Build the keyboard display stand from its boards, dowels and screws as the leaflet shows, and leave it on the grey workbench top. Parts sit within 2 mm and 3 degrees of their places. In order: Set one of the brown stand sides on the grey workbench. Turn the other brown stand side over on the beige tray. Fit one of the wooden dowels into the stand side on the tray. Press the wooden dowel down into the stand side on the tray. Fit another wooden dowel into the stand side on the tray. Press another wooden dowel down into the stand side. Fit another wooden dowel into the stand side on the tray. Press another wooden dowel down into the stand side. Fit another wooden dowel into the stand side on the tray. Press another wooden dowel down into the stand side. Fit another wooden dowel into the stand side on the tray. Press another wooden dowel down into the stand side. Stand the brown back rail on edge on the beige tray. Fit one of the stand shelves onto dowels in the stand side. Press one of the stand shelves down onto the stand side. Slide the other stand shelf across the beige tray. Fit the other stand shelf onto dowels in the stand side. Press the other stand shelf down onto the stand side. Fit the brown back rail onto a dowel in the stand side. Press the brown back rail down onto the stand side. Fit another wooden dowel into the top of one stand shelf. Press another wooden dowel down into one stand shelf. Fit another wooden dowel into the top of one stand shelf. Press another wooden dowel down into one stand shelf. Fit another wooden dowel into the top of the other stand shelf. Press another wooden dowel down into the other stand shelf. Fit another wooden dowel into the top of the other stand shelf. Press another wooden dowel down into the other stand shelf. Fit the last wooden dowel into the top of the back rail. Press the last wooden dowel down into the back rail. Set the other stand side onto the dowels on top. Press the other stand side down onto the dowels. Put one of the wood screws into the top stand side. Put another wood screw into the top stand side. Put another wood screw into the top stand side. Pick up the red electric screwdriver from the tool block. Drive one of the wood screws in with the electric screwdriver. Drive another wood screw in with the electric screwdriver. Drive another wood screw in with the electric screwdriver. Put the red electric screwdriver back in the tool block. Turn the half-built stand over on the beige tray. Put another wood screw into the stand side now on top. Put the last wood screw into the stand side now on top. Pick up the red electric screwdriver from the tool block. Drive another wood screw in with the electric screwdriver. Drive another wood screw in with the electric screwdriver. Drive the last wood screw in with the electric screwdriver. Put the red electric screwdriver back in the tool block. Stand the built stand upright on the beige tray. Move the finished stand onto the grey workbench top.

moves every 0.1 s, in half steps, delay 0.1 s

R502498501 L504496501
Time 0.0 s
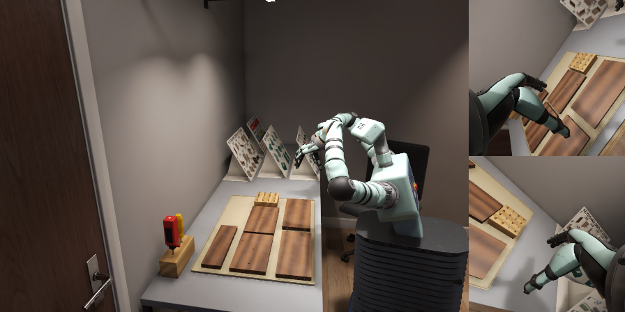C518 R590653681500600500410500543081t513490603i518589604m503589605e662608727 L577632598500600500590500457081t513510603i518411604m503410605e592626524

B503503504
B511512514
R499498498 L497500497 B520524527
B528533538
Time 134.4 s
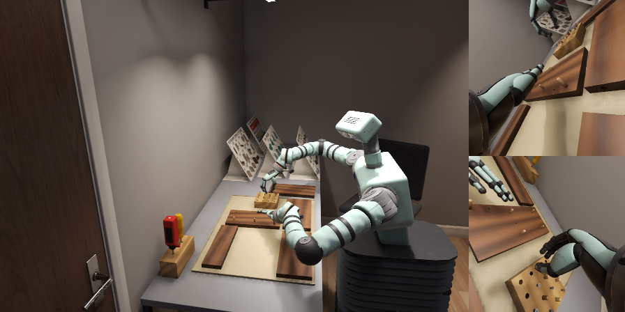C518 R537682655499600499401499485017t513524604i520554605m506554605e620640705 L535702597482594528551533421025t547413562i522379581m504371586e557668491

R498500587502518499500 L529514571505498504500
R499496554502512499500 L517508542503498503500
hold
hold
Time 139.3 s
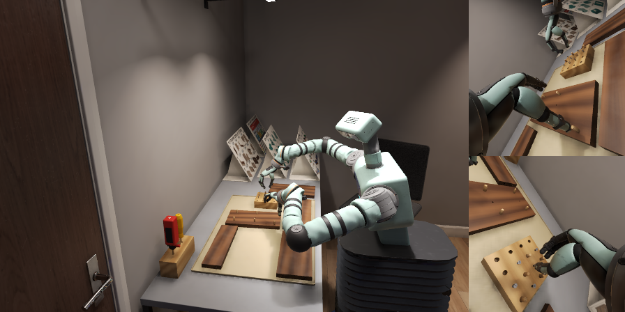C518 R536682667500600500400500494017t513524604i520554605m506554605e624639706 L539684607481593530551536422081t516508604i518410604m504410605e552661501

Rt500496501i500505501m500502500
Rt499486502i500517502m500511502
Rt500474501i499527501m499523502
Rt500470498i498528498m498530500
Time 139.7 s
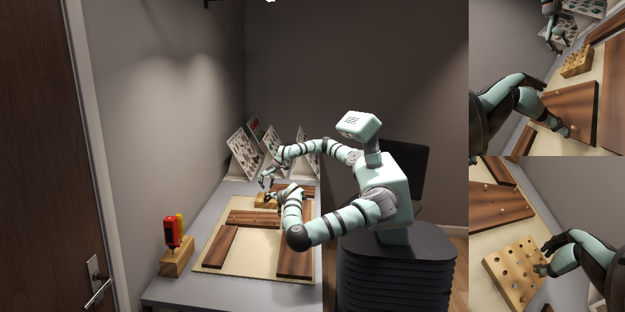C518 R536682667500600500400500494043t512512606i520570607m505565607e624639706 L539684607481593530551536422081t513511603i518411604m504410605e552661501

Rt501477497i498519497m498525498
hold
Rt500495499
hold
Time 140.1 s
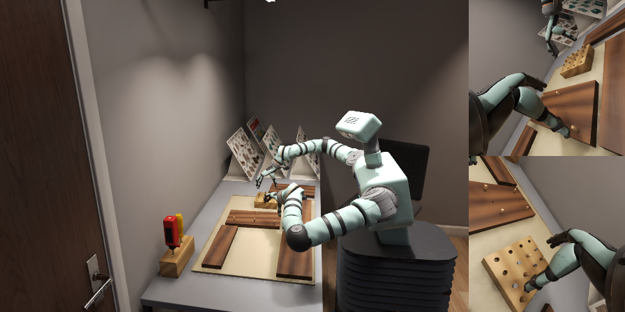C518 R536682667500600500400500494081t513490603i518589604m504589605e624639706 L539684607481593530551536422081t513511603i518411604m504410605e552661501

R498498493499498502500t500503501i500498501m500497500 L498498493501500502500t499497501i500503501m500503500
R484502468500490508500t500507502m500499500 L475500466509504511500t499492502m500502500
R467506442501480513500t500509502i500497501m500499500 L448504435518508518500t500479504i500512503m500507501
R458506430502476515500t500503501i500496501m500496500 L436506419523510521500t500496501i500505500m500504500
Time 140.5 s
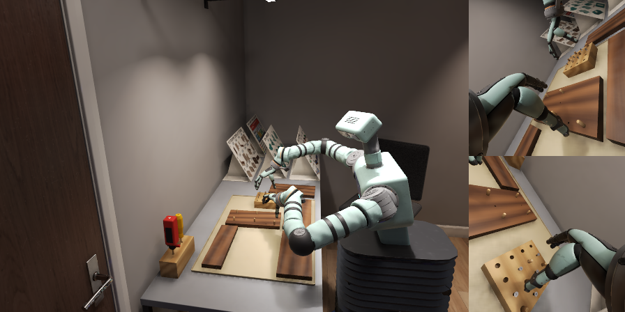C518 R534683663496600500401496488081t513493604i518587605m504588605e622640705 L534684602476591535548542423081t513506604i518414605m504412605e553662497

R458506428501476517500t500501500i500498500m500499500 L435506417524512519500t500499499i500503500m500504500
R461506433501478517500t500505501i500496501m500497500 L438508420520514516500i500500499m500504500
R461506434501478517500t500503500i500497500m500496500 L440508420517516513500t500500499i500503500m500504500
R459508432501476517500t500502499i500496500m500495500 L438508420516516511500t500497500m500504500
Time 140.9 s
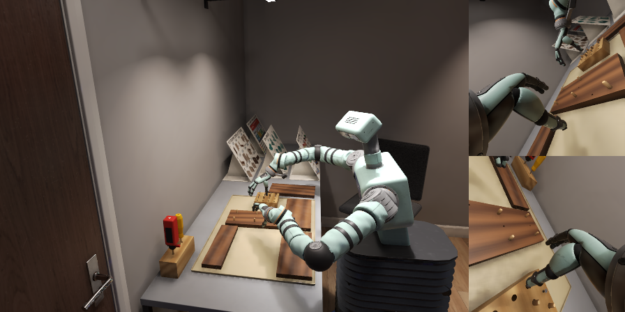C518 R523685647485599499405485471073t513498606i518583606m504585605e612648701 L520686585469580551533560427070t513501605i518420606m504418606e563662477

R459508432499476516500t500503499i500495499m500493500 L438508420512516510500t500496500i500503500m500506500
R459508434499476516500t500503499i500492499 L438506418507514506500t500496500i500503500e493422494
R461508434501478519500t500505500i500495500m500493500 L440504418503512505500t500494500i500505500m500506500e490442505
R461508434501478519500i500495500 L446506422497512503500t500496500i500508500m500505500e488458511
